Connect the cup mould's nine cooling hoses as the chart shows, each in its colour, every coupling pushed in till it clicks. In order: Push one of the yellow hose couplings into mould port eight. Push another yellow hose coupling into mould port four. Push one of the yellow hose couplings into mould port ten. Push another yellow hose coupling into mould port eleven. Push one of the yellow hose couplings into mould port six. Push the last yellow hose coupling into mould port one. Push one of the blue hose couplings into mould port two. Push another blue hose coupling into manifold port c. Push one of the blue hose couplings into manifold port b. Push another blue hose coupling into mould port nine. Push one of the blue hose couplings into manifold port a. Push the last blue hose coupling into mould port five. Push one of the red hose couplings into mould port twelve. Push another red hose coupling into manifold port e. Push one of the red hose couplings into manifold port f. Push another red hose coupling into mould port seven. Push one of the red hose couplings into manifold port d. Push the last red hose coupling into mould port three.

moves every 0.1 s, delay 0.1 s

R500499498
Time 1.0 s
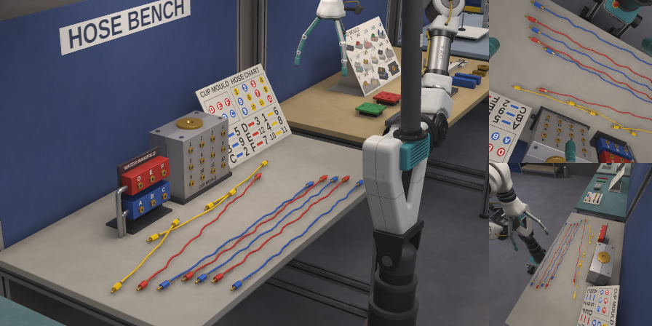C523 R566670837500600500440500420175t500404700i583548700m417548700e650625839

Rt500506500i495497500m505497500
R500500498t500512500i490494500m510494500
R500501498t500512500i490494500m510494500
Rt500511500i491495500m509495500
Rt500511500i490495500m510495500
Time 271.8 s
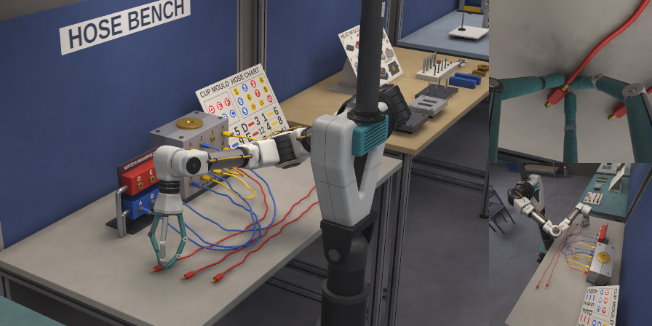C523 R447781729494596472580488441011t500485699i504504700m486508699e533720789

R503463508501508500500t500539481i455472466m546473471
R506457516503515499500t500533484i462476473m537479478
R508461523503521499500t500529487i465479477m531482482
R509468528503524499500t500531486i463478475m533481481
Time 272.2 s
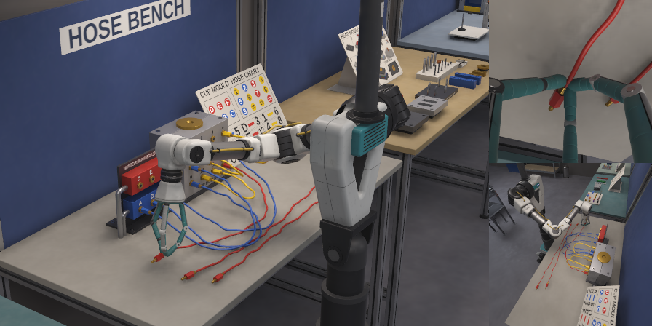C523 R448771733492596475572489432000t500488697i501502698m495503696e534717793

R510474529503525499500t500535483i458475470m538478476
R510476530503525499500t500539480i454472465m542476472
R510479529503526500500t500541479i452471463m544475470
R509479530502526500500
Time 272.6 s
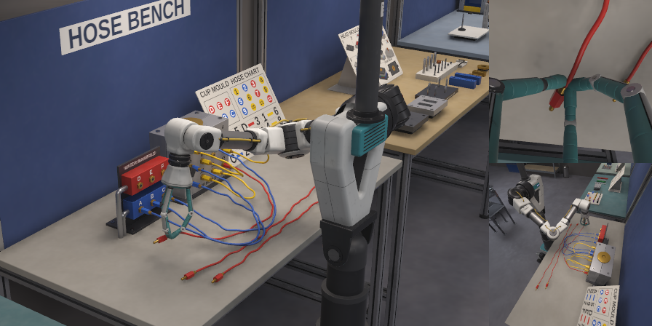C523 R450763743486597481552490415000t500489697i501501698m495502695e539716798

R509480529502526501500
R510480529501526501500
R510480529501526501500
R510480530501526501500t500538481i455473466m541477473
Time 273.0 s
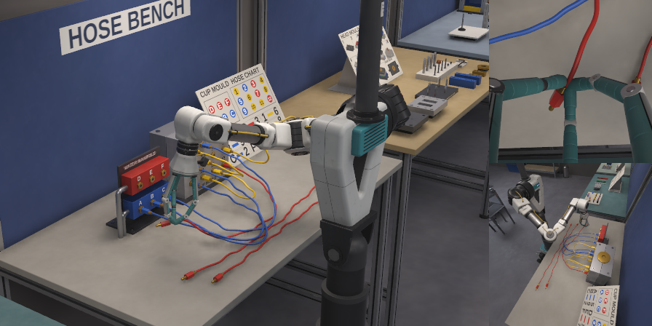C523 R453757752481597487527492404000t500489697i501501698m496502695e544715802

R509480529500526502500t500531486i462478475m533482481
R509481529500526502500t500528487i465479477m530483483
R509481529500526503500
R510481529500526503500
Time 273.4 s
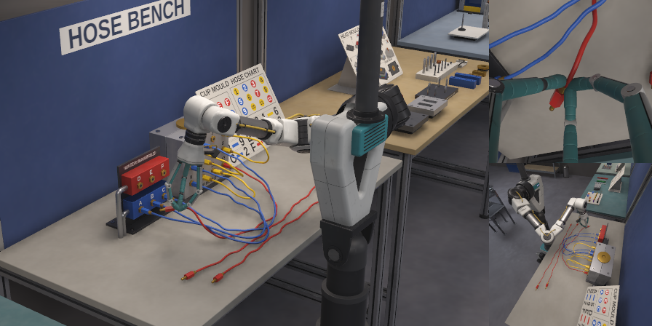C523 R455752762476597492500492400000t500488697i501501698m495502695e549715806

R509481529499526504500e519494513
R508481528499526504500e518488516
R503484528499525504500e516488515
R498487527499525504500
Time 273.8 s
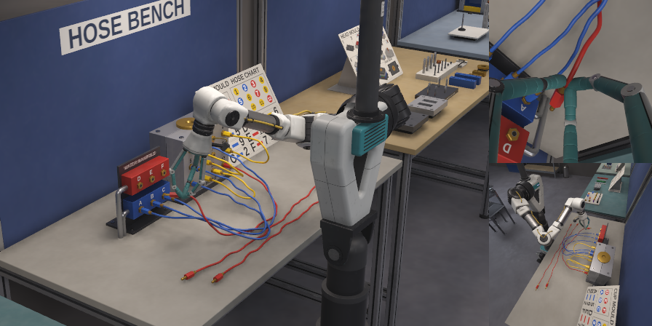C523 R457746771470595499474490404000t500488697i502501698m495502695e554713810

R491493526499524503500
R485497524499523502500
R481501519499519501500t500531486i462478475m533481481
R482503514500515501500t500535483i457475470m537479477
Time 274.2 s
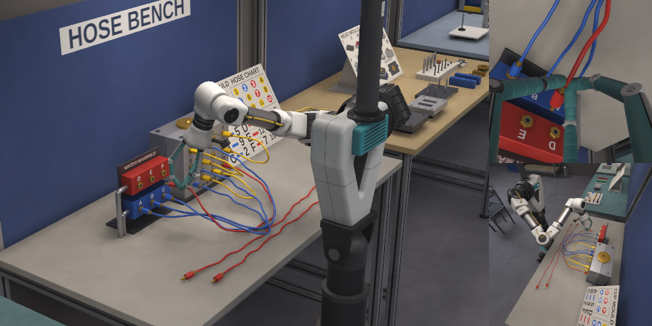C523 R454745780468595505452488413000t500488697i502501698m496502695e553712810

R487502508500510501500t500539480i453473465m541476472
R493501504t500541479i451472463m543475470
Ri451472462
hold
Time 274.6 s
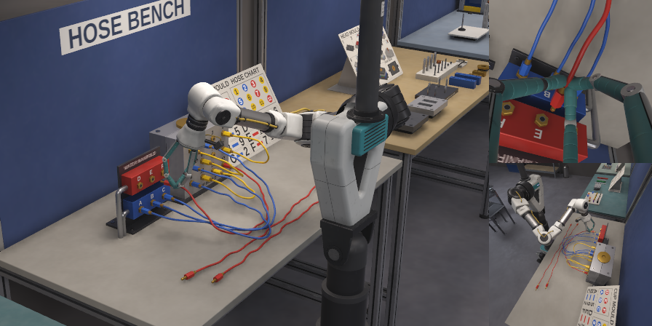C523 R450746782468594507445488418000t500489697i502501698m496502695e552712809

hold
Rt500538481i454473466m540477474
R499499498500501500500t500531486i462478475m532482482
R494498500499507498500t500528487i464479477m529483483
R487498501499513497500
R484498503499513497500
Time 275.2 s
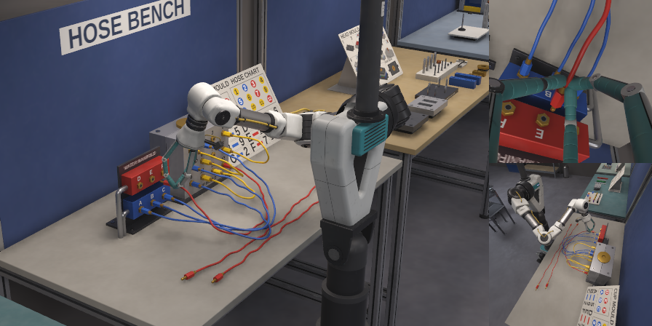C523 R450746783469595508442487419000t500488697i502501698m496502695e549712808

R483499505
R486499506
R488499507
R489498507
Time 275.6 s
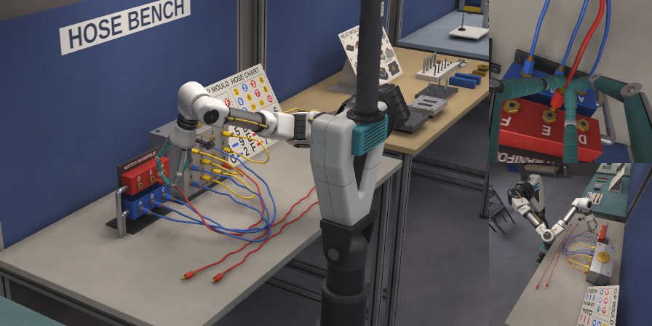C523 R445746785472595510434488426000t500488697i502501698m496502695e545711806

R489498507
R488498507
R487498508
R486498509t500531486i462478475m532481482
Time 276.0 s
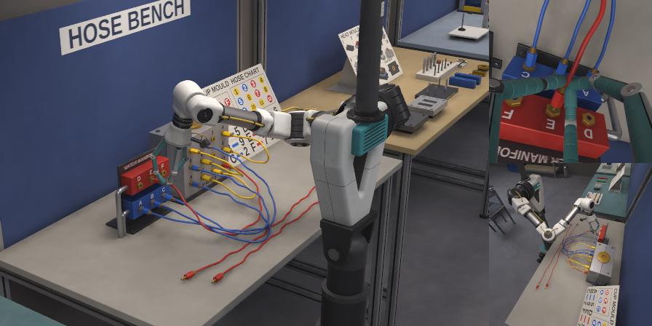C523 R442746787472596510434488426000t500488697i502501698m496502695e543710805

R486499510t500535483i457475470m536479477
R487498510t500539480i453473465m540476473
R486498511t500541479i451472462m542475471
hold
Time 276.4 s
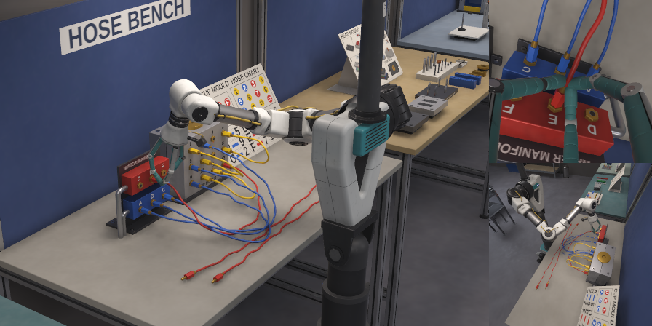C523 R440746788473596509434488426000t500488697i502501698m497503695e542709805

hold
R492497506501500502500
R495497504
R498497501
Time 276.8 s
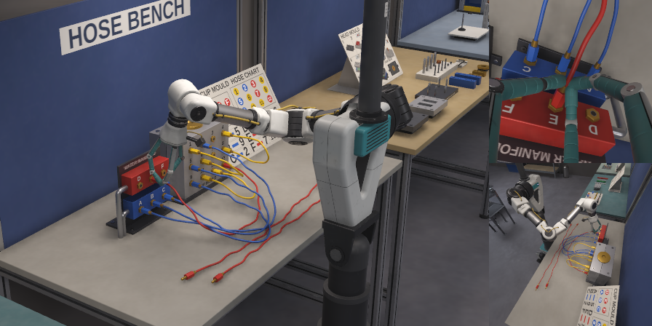C523 R439746788473596509434489426000t500488697i502501698m498503694e541708804

R500497499
R501497499
hold
hold
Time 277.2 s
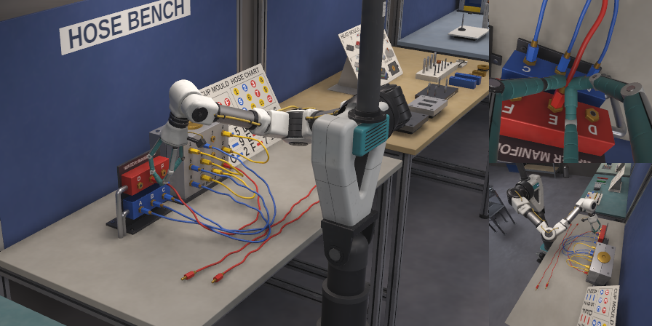C523 R440746788472596510434488426000t500489697i502501698m497502695e542709805

hold
hold
R505487496t500535482i457475468m536478476
R512478491500499500500t500513494i483490488m513492493
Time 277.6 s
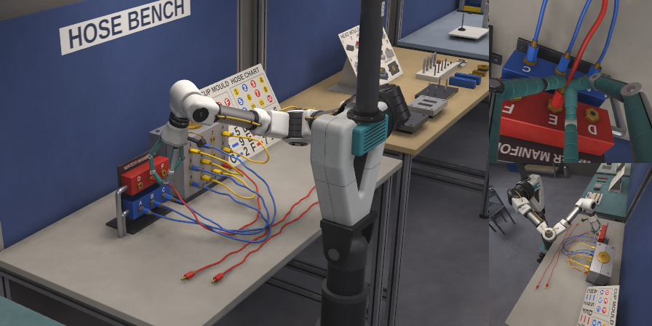C523 R440746788472595510434488426000t500489697i502501698m497502695e542709805

R523470481501494499500t500485501i517510500m483509503e508478517
R533467471501487497500t500476502i529517501m472515505e513464525
R540473465502481496500t500474503i530519503m472516505e515465525
R537490466501478494500t500488501i516510502m485509502e514477518
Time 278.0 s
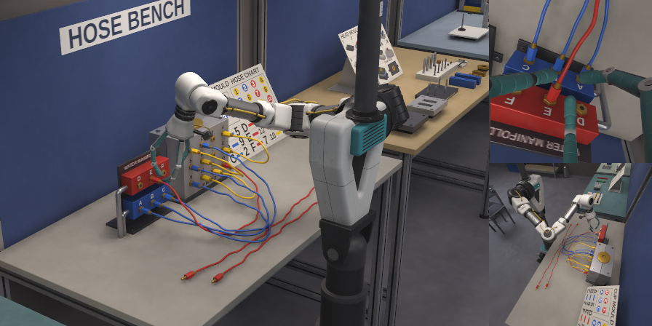C523 R447737782472596508442490420053t500465699i528516699m472516699e545702811

R532502468501476494500t500498500i504502500m496502500e513486513
R530506468500474494500e513484513
R531507468500474494500e512486512
R531508468500474495500
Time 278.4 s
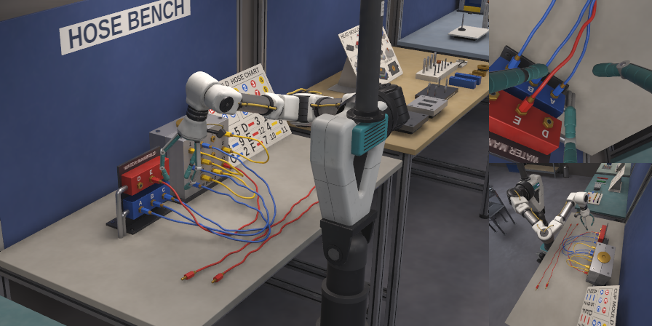C523 R457738772476597503464494407061t500463699i532518699m468518699e549697815

R530509468500474495500
R530508468500474496500
R530508468499474496500
R530509468499473497500
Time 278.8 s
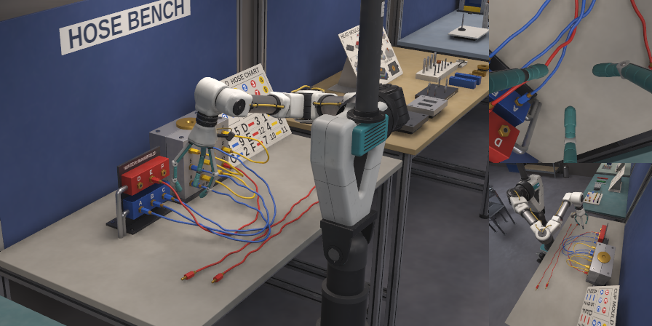C523 R466741763480598497489495401061t500463699i532518699m468518699e551697816

R528510468499473497500
R526511467499473497500
R523513467499474498500
R520516466498474498500
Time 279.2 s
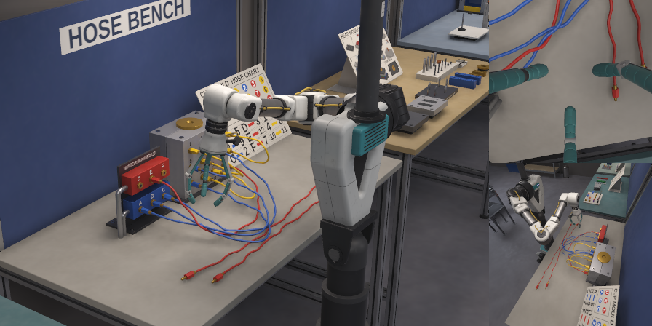C523 R475745753485598491517494402061t500463699i532518699m468518699e553698816

R516519465498474499500
R513521464497474499500
R510523464497474500500
R508524464497474500500
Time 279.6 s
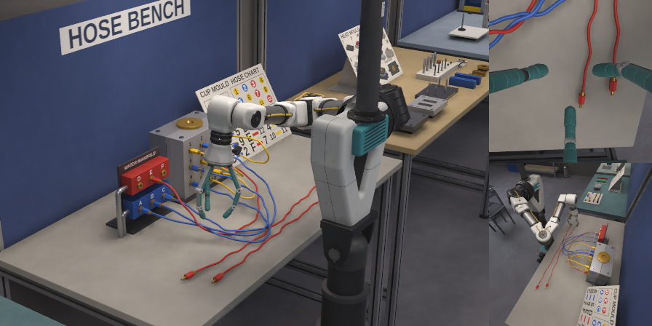C523 R479751742489598485543491410061t500463699i532518699m468518699e551702814

R508525464497474500500
R507525464496474501500
R507526463496474501500
R508525464496474502500
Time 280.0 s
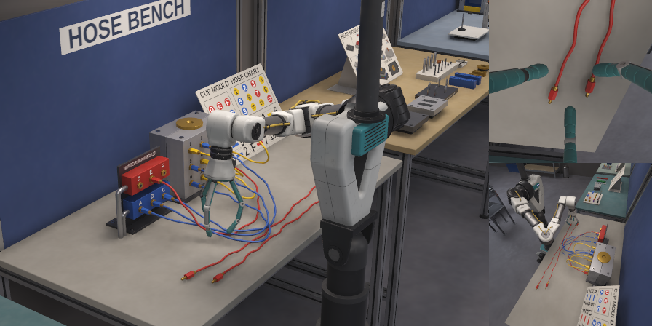C523 R482758733493598480563489423061t500463699i532518699m468518699e549705811

R508524465496475502500
R507522467496477502500
R507518472496481502500
R506513478497485502500
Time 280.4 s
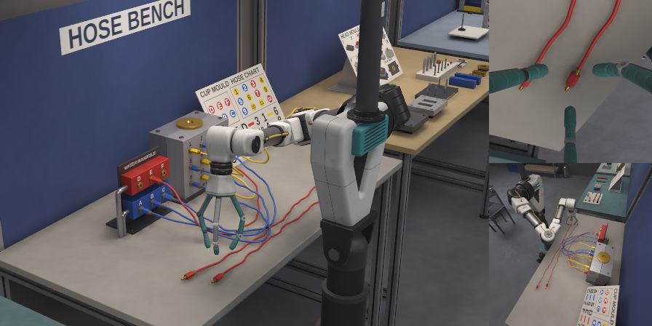C523 R484766721498597474582487445061t500463699i532518699m468518699e546711807

R504508486
R502504492499495501500
hold
hold
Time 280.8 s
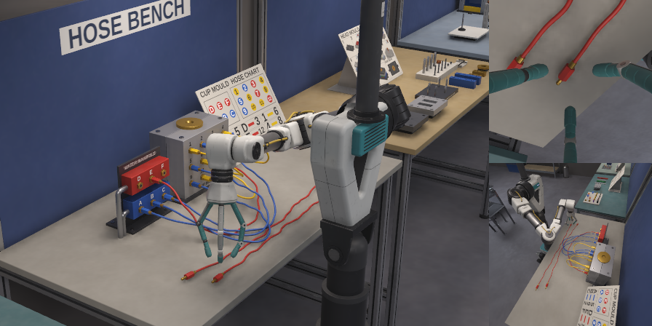C523 R485768718498596472587488452061t500463699i532518699m468518699e546712806

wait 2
R502506498t500505500i496498500m505498500
R504513497t500511500i491495500m510495500
R506522495t500512500i490494500m510494500
R506528495499500500500t500504499i495497499m505497499
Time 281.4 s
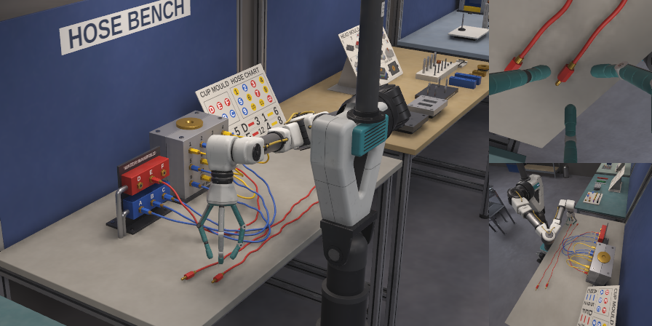C523 R486770718499596472587487452050t500469699i528516699m473516699e546713806

R505528495t500518495i478487493m523487493
R503526497t500503500i497499500m502499500
R502519498t500512497i486492496m515492495
R501514499t500493503i509505504m490505504
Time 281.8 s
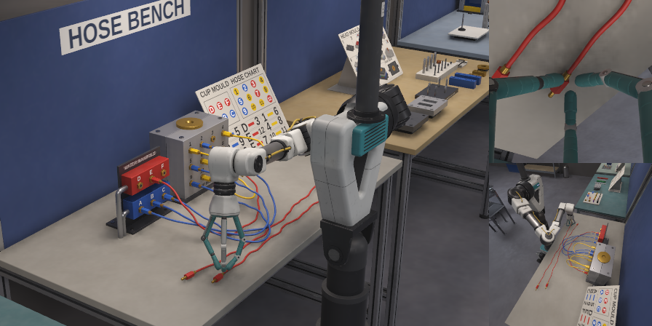C523 R487778717499596471587487452013t500485697i510506696m490506696e549717805

R500508499t500494502
R500504499m489506504
hold
Rt500497501i504502501m500501500
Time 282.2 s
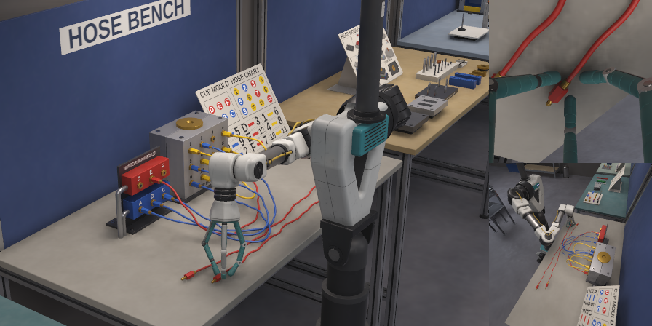C523 R487781717498596471587487452029t500480699i516510699m480511700e550719804

hold
Rt500496501i505502501
Rt500500501i501500501m503498500
R500502499t500503501i498498501m505497500
R500503499m505497500
Rt500505500i497497500m505497499
Rt500505500i497497500m505497499
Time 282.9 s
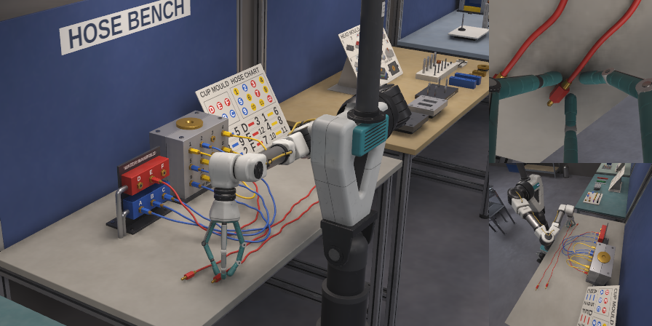C523 R487781717498596471587487452021t500483699i514509699m486509700e550719804

R502503498t500504500i497497500m504497500
Rt500499500i497498500m499500500
Ri497498501m499500500
Ri497498501
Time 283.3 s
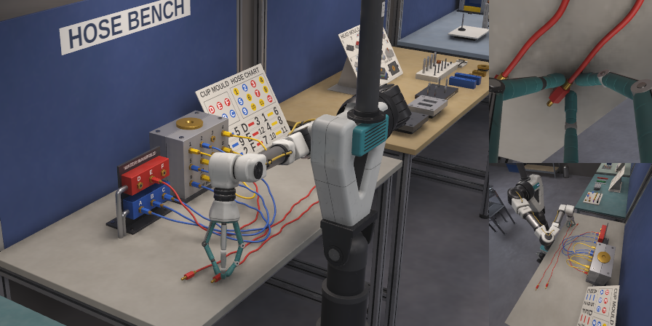C523 R487781717498596471587488452015t500486699i510506699m487508700e550719804

Rt500498501i497498501
Ri496497500
Ri496497500
Ri495497500
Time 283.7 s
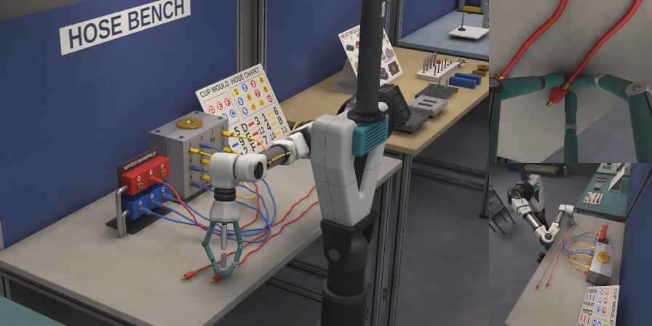C523 R487781717498596471587487452013t500485699i506504700m487508700e550719804

Ri495497500
R501501498t500500501i498498499m502499499
R501490499t500516494i479487488m522487490
R500477501500501499500t500533486i460476473m541476477
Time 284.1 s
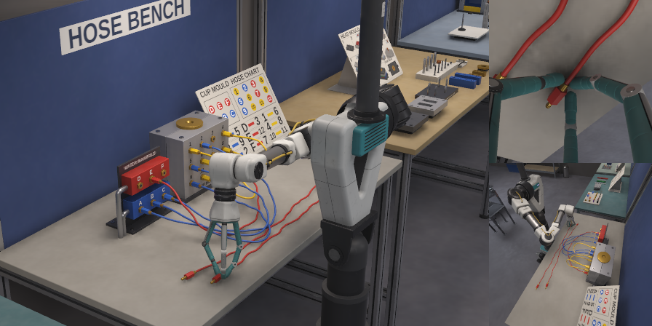C523 R487781717498596471587488452011t500485699i503503700m487508699e550719804

R494464511501507500500t500537482i456473468m542475473
R488458523501514500500t500529487i464478476m533481481
R483463532501520500500t500529487
R480470538501524500500
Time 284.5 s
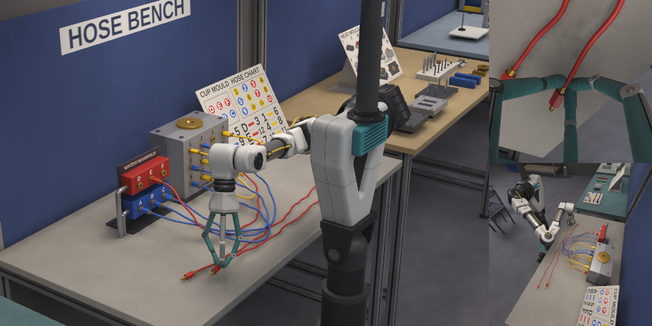C523 R485772721496596472583488445000t500488698i501501698m495503696e550714808

R479477540501525500500
R478480541501526500500
R478481541500526501500
R479481541500526501500
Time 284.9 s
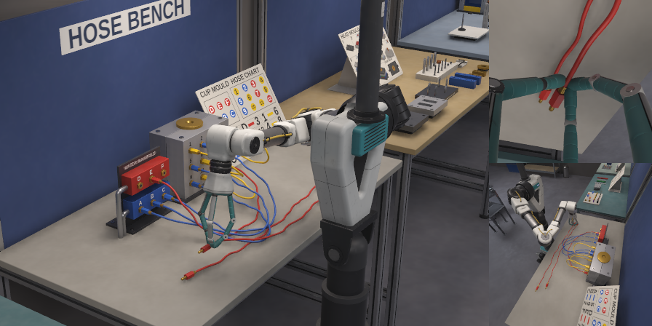C523 R478765733489596475566488426000t500488698i501501698m495503696e554710812

R481479540499526501500
R483477539500526501500
R486472537500526501500
R489468536501526501500
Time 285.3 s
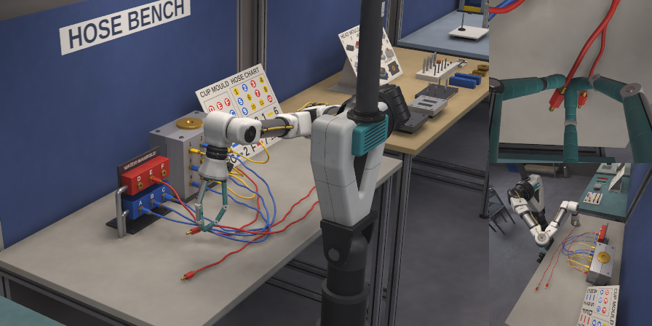C523 R472759746482596478543488411000t500488698i501501698m495503696e558707815

R493466535501526500500
R497466536501526500500
R500470538501526500500
R501474540501526500500
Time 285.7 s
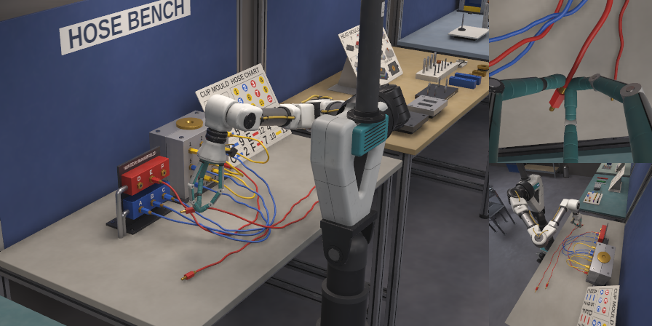C523 R469749758476596484518488402000t500488698i502501698m495503696e561702818

R502480543501526501500
R503485546501526501500
R503489548501526502500
R501492548500526502500
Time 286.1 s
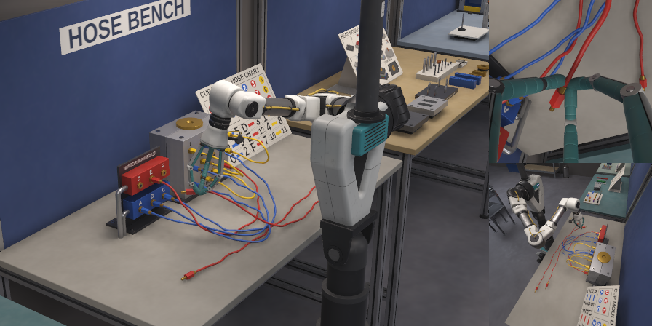C523 R469744770473596491494489401000t500488698i502501698m495503696e565700820

R494495544500526503500
R485499539500526503500
R476504532500525502500
R471509526500523501500
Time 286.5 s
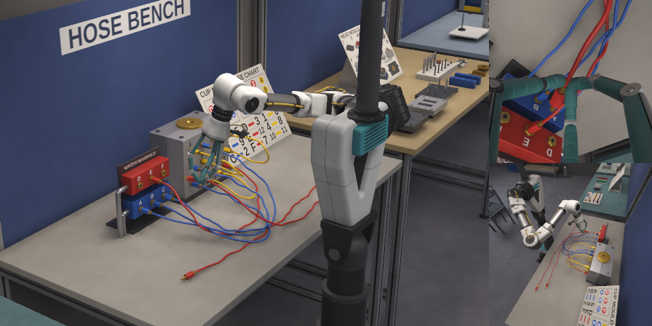C523 R467742786468595500465488407000t500488698i502501698m496503696e569700822

R473511519501520501500
R478510514501515501500
R487507507501510501500
R493503503
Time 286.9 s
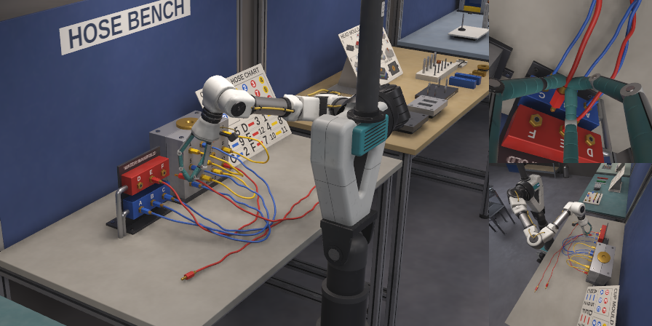C523 R459745793469595506447488416000t500488698i502501698m496503696e564701819

hold
hold
hold
hold
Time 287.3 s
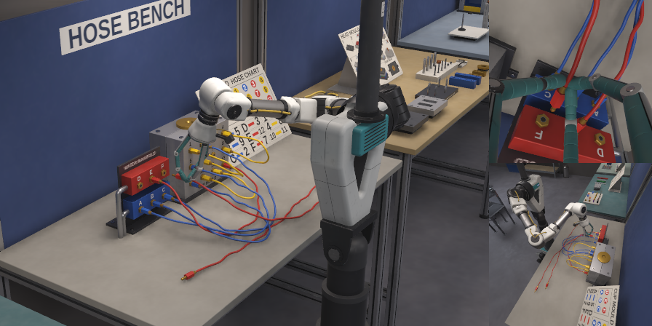C523 R458746794468595507444488418000t500488698i502501698m496503696e564702819

R493499501499506498500
R486498503498511497500
R482498505498512497500
R482499506
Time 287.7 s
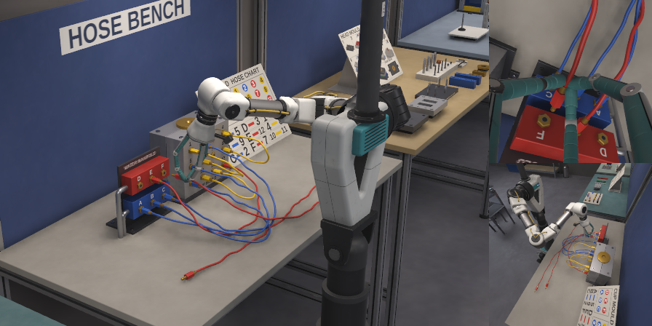C523 R456746795470595508439488421000t500488698i502501698m496503696e559701818

R485499507
R488499507
R489498507
R488498506500500500500
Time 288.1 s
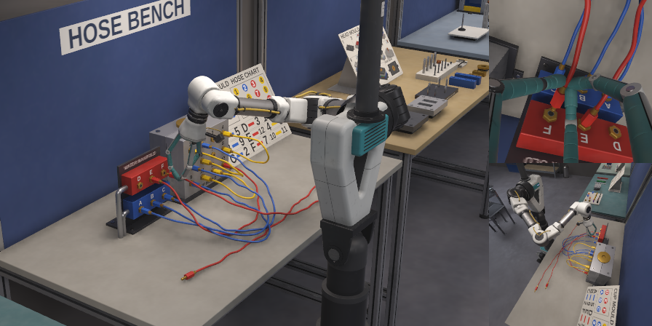C523 R451746797472596509435488425000t500488698i502501698m496503696e556701817

R488498507
R487498507
R486498510t500534484i458476471m536479477
R486498510t500537481i454474466m540476473
